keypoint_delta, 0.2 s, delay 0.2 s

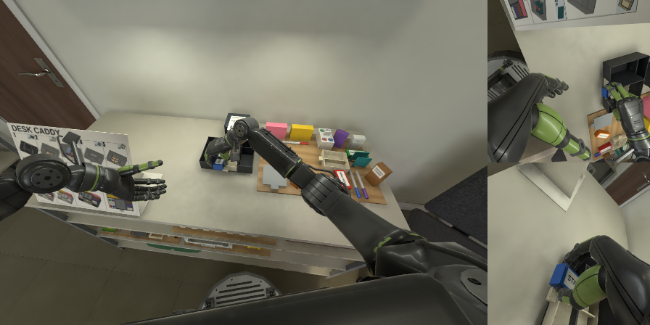R -103 546 449, -3 100 6, -99 -4 15, 34, tips 15 22 124, 23 70 125, 6 71 125, -10 42 56, -22 42 51. L -244 411 297, 88 24 41, 29 -95 -7, 96, tips 15 12 123, 21 -106 124, 4 -106 125, -13 -107 122, -28 -104 102. Base. Head -8 50. Camera 617, 0 77 64, 100 0 0

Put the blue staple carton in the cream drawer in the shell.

R500500501504501499495500501t500498500i500502500m500502500r500499500l501500501 L500500500500500501500500501 B500500500 E500499
